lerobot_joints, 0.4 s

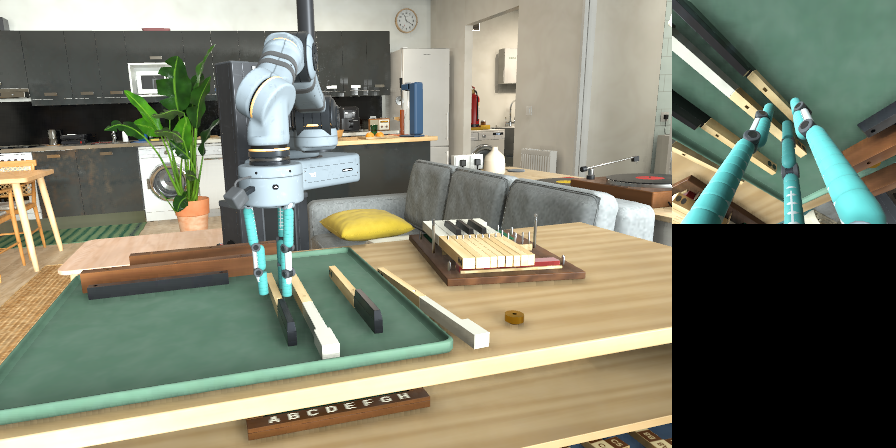R joints 19 32 59 60 -20 72 139, 516 -427 36, 0 0 -100, -50 -87 0, 31. Torso joints 720. Base. Camera 1149 -894 303, -71 68 -21, 70 72 -4
{"j1.pos": 19.0, "j2.pos": 31.6, "j3.pos": 59.4, "j4.pos": 59.5, "j5.pos": -20.1, "j6.pos": 71.9, "j7.pos": 139.4, "grip.pos": 24, "t1.pos": 720.3, "forward.pos": 0.0, "left.pos": 0.0, "turn_left.pos": 0.0}

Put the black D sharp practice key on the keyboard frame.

{"j1.pos": 18.8, "j2.pos": 31.7, "j3.pos": 59.4, "j4.pos": 59.6, "j5.pos": -20.1, "j6.pos": 71.8, "j7.pos": 139.5, "grip.pos": 10, "t1.pos": 720.4, "forward.pos": 0.0, "left.pos": 0.0, "turn_left.pos": 0.0}
